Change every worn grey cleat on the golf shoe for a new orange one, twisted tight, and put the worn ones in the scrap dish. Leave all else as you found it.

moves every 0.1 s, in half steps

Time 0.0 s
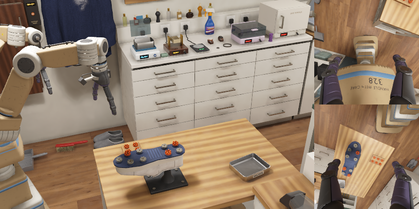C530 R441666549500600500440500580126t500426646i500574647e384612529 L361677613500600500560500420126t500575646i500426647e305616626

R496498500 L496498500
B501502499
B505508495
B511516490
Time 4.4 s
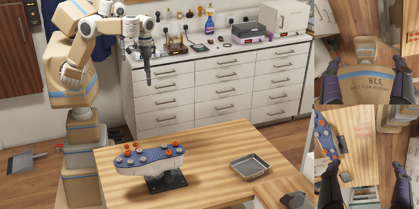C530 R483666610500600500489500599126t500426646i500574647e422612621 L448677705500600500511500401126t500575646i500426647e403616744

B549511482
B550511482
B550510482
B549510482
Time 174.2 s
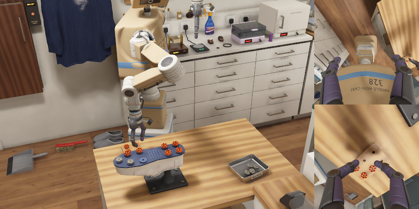C530 R462748598504600498452500412036t500473646i500526647e504652590 L545652709500600500486500401126t500575646i500426647e511587764

R434514504502500507500
R449526504502500507500
R463536504
R484536504
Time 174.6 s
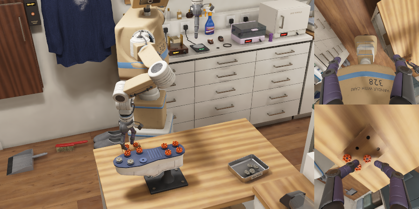C530 R450754598500600500453500412036t500473646i500526647e495656586 L545652709500600500486500401126t500575646i500426647e511587764

R495528503
R499512502
hold
hold
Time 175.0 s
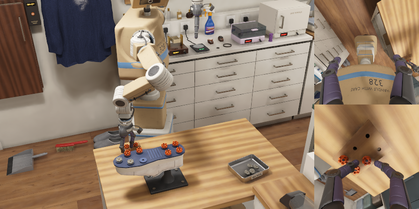C530 R450758598500600500452500412036t500473646i500526647e493658585 L545652709500600500486500401126t500575646i500426647e511587764

R499498502
hold
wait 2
R497500503
R499504504
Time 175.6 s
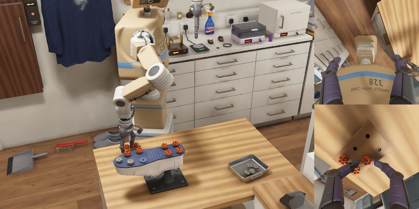C530 R450758598500600500452500412036t500473646i500526647e493658585 L545652709500600500486500401126t500575646i500426647e511587764

R499506502
R499506502
R499504502
hold
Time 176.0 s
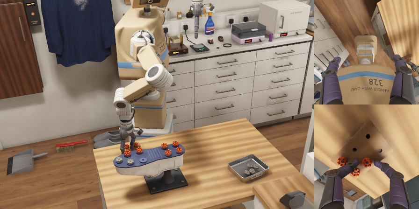C530 R450760598500600500452500412036t500473646i500526647e493659585 L545652709500600500486500401126t500575646i500426647e511587764

hold
Rt500505500i500495500
hold
Rt500505500i500495500
Rt500505500i500495500
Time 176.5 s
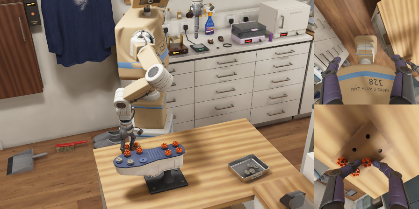C530 R450760598500600500452500412027t500478646i500522647e493659585 L545652709500600500486500401126t500575646i500426647e511587764

Rt500505500i500495500
Rt500505500i500495500
Rt500501499i500498499
Rt500507497i500487495
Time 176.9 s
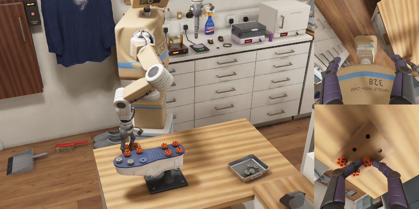C530 R450760598500600500452500412021t500482646i500520647e493659585 L545652709500600500486500401126t500575646i500426647e511587764

Rt500514494i500477490
Rt500519492i500472487
hold
Rt500519492
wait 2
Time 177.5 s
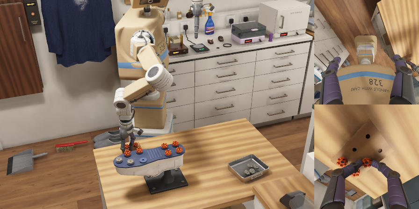C530 R450760598500600500452500412018t500483646i500518646e493659585 L545652709500600500486500401126t500575646i500426647e511587764

R498480501
R499462502
R499444502
R500432500
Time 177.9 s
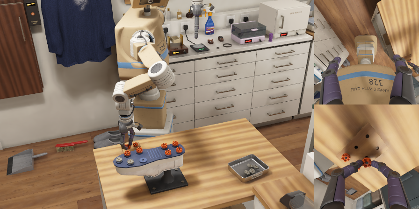C530 R450751598499600500452500412018t500483646i500518646e495656586 L545652709500600500486501401126t500575646i500426647e511587764

R503428490
R506428481501496498500e519450507
R509428476501494498500e516434509 Le499502496
R511430470500494500500e515428513
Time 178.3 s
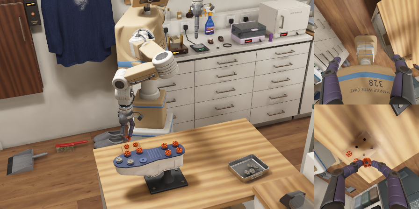C530 R452736593500600500455500411018t500483646i500518646e500645588 L545652709500600501486501401126t500575646i500426647e512585765

R509434469500494500500e516434517 Le495512494
R510432465500494500500e513430520
R511436463500494500500e512440522
R512438458500494500500e510440524
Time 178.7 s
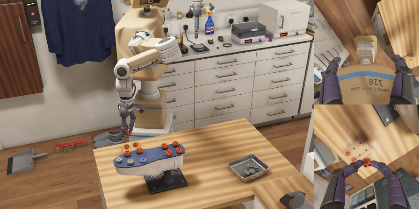C530 R455722585499600501459500409018t500483646i500518646e503631592 L545652709500600500486500401126t500575646i500426647e511586764

R516450451500494500500
R521458442498494499500
R520466439498494499500
R520466437500494500500
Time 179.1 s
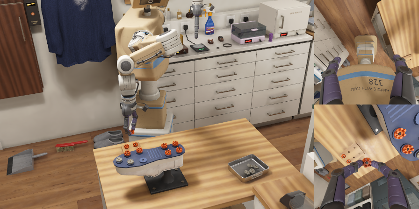C530 R460714571499600500464500407018t500483646i500518646e504624595 L545652709500600500486500401126t500575646i500426647e511587764

R520468437500494500500
R522472438499494498500
R523480434499494498500
R521490433498496499500
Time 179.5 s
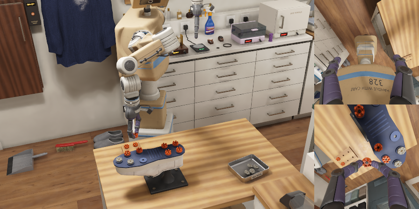C530 R465709557500600501468501405018t500483646i500517646e501622594 L545652709500600500486500401126t500575646i500426647e511587765

R522496431498496499500
R524498432
R524500432498498499500
R521502433498496499500
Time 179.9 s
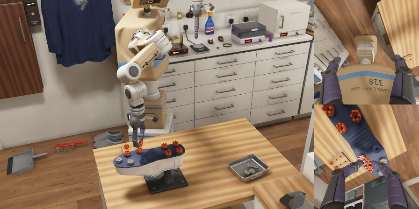C530 R470710541499600501470501405018t500483646i500517646e493624590 L545652709500600500486500401126t500575646i500426647e511587765

R518514445
R514526458
R506530479
R500530494
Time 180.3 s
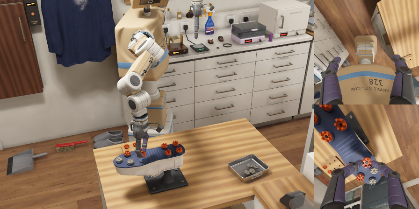C530 R473716533499600501470501404018t500483646i500517646e485630586 L545652709500600500486500401126t500575646i500426647e511586765

R498518501
hold
hold
hold
hold
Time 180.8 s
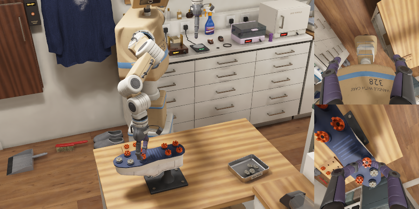C530 R473717533500600501471500404018t500483646i500517646e485631585 L545652709500600500486500401126t500575646i500426647e511586765

hold
hold
R498498506
R498502508
R498506508
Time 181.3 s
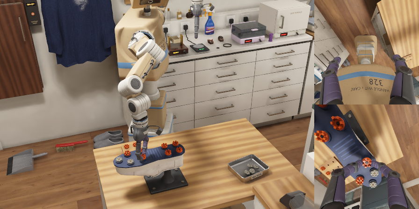C530 R473718533499600501471500404018t500483646i500517646e485632585 L545652709500600500486500401126t500575646i500426647e511586765

R498508508
R498506506
R499502504
R499502504
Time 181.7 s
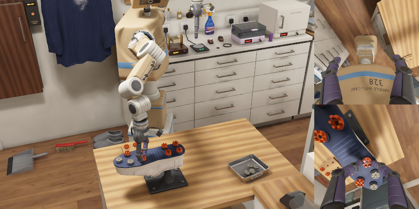C530 R473720533500600501471500404017t500484645i500517646e486632585 L545652709500600500486500401126t500575646i500426647e511586765

hold
R499496504
hold
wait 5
R496498505500510500500
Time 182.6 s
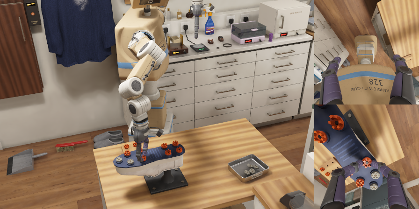C530 R473720533500600501471500404017t500484645i500517646e486633585 L545652709500600500486500401126t500575646i500426647e511587765

R496498505500524500500
R497498503500542500500
R497498503498558499500
R496498505498566499500
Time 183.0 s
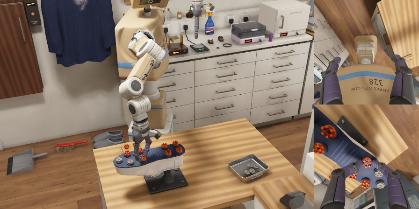C530 R473720534500600500443500417017t500484645i500517646e486631586 L545652709500600500486500401126t500575646i500426647e511586765

R496498505500568500500
R497498503500570500500
R496498505500570500500
R496498505500568500500
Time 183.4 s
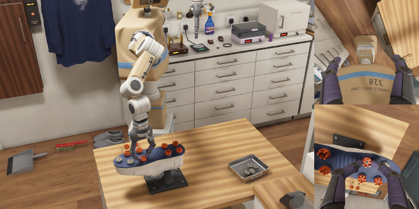C530 R474720534500600500410500457017t500484645i500517646e484628586 L545652709500600500486500401126t500575646i500426647e511586765

R496498505500568500500
R496498505500570500500
R496500505500570500500
R496498505500568500500
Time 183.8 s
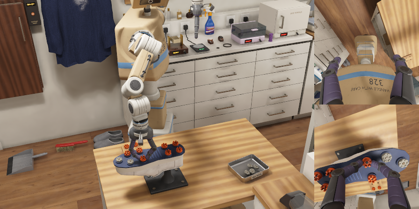C530 R474720535500600500400500508017t500484645i500517646e483626587 L545652709500600500486500401126t500575646i500426647e511586765

R496498505500568500500
R498498506500568500500t500519491i500475489
R498498506500568500500
R498498506500568500500
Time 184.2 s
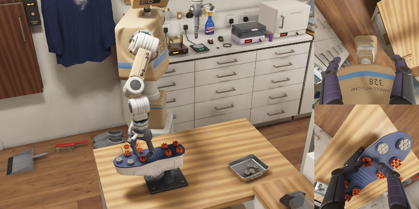C530 R475720535501600500418501557017t500484645i500517646e481623587 L545652709500600500486500401126t500575646i500426647e511586765

R498498506500568500500
R498498506500568500500
R498498506500568500500
R498500506500570500500
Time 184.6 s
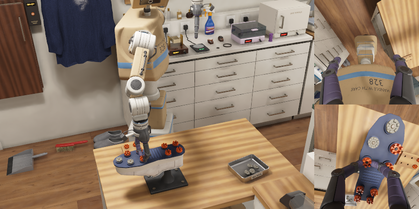C530 R476720534500600499457501590017t500483645i500517646e478622588 L545652709500600500486500401126t500575646i500426647e511586765

R498498506500570500500
R498498506502568501500
R498500506502568501500
R498498506500568500500
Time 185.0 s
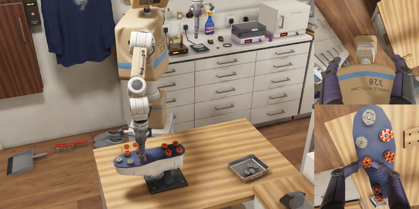C530 R476721533500600500507500600017t500483645i500517646e476621588 L545652709500600500486500401126t500575646i500426647e511586765

R498498506500570500500
R498500506500568500500
R498500506500570500500
R498498506500568500500
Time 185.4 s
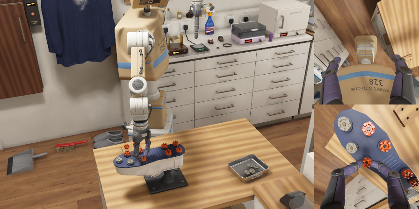C530 R476721533500600500557501582017t500483645i500516646e473621588 L545652709500600500486500401126t500575646i500426647e511586765

R498498506501568498500
R498500506500558500500
R498500506500544500500
R500498506500536500500
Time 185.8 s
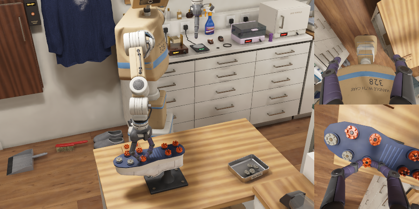C530 R475721532500600499586501551017t500483645i500516646e471621588 L545652709500600500486500401126t500575646i500426647e511586765

R499498504500534500500
R499500504500532500500
R498500506500534500500
R498500506500534500500
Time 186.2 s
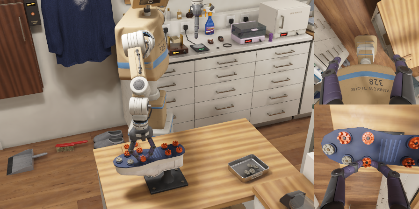C530 R475721532499600500596501527017t500483645i500517646e469621588 L545652709500600500486500401126t500575646i500426647e511586765

R499498504501534498500
R499500504501534498500
R499500504500534500500
R501498504500534500500
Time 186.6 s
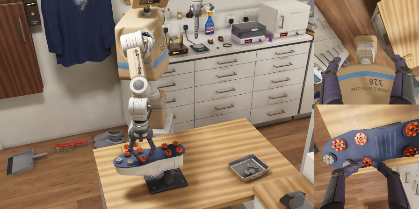C530 R475721532500600500600500500017t500483645i500517646e469622587 L545652709500600500486500401126t500575646i500426647e511586765

R499500504500534500500
R499500504498534499500
R499498504498534499500
R499496504500500500500
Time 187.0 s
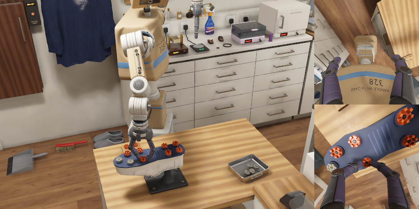C530 R474721532500600499597500475017t500483645i500517646e469621588 L545652709500600500486500401126t500575646i500426647e511587765

hold
hold
hold
hold
hold
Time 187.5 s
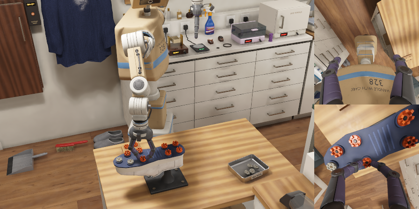C530 R474721532499600500598500481017t500483645i500517646e469621588 L545652709500600500486500401126t500575646i500426647e511586765

R499496504500508500500t500524487i500468484
R499496504500516500500t500526486i500466482
R499498504498518499500e507506498
R499498504498518499500
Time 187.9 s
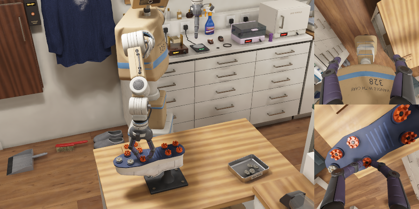C530 R474721532500600499595500470016t500484645i500517646e469621588 L545652709500600500486500401126t500575646i500426647e511587765

R499496502500518500500e511506497
R499496502500520500500
R499496502500520500500e509506496
R499496502500518500500
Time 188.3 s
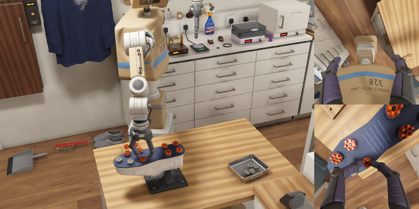C530 R474721532499600500590501457016t500484645i500517646e471621588 L545652709500600500486500401126t500575646i500426647e511586765

R499496502500512500500
hold
hold
hold
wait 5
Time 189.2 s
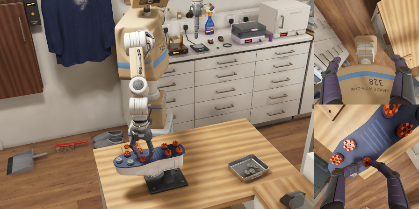C530 R474721532499600500589501454016t500484645i500517646e471621588 L545652709500600500486500401126t500575646i500426647e511586765

Rt500513494i500481493e507506498
Rt500499500i500499500
Rt500498500i500502500
R497498503t500497500i500504500
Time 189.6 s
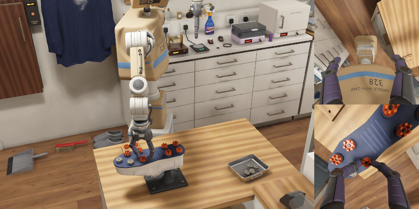C530 R474721532499600500589501454022t500480646i500519646e472621588 L545652709500600500486500401126t500575646i500426647e511587765

Rt500495500i500506500
Rt500494500i500507500
Ri500505500
Ri500502500
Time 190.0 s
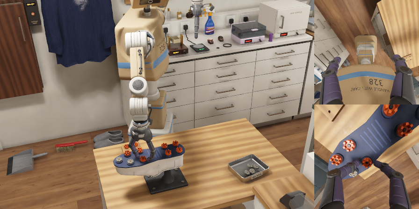C530 R474721532499600500589501453034t500475645i500525646e472621588 L545652709500600500486500401126t500575646i500426647e511587765

R498494501
R497488503
R497480503e508494502
R495470503
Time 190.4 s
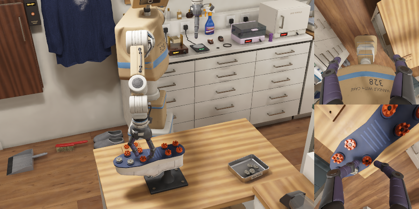C530 R474718532499600500589501453034t500474645i500525646e473619588 L545652709500600500486501401126t500575646i500426647e511586765

R489468501e507492504
R480476498500510500500
R470486496501520498500e490508497
R462492493499526498500
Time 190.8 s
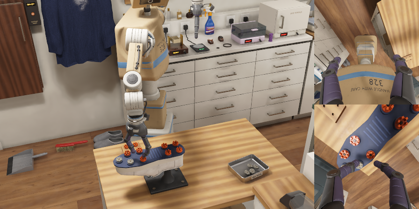C530 R469714530500600500583500445034t500474645i500525646e472618589 L545652709500600500486500401126t500575646i500426647e511586765

R460496493500526500500
R464500494500524500500e488522490
R470508496500522500500
R478518498
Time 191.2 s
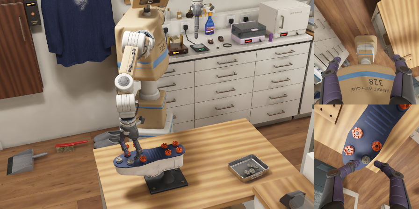C530 R462716529500600500573500431034t500474645i500525646e469621588 L545652709500600500486500401126t500575646i500426647e511586765

R488526499498504499500e499532487
R495526503
R497518503
R499508504
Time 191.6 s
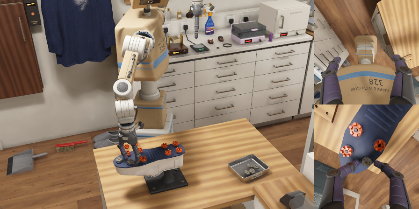C530 R461721528500600499572500431034t500474645i500525646e469625586 L545652709500600500486500401126t500575646i500426647e511587765

hold
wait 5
Rt500504500i500496500
R499496504
R499496504502500501500i500496500
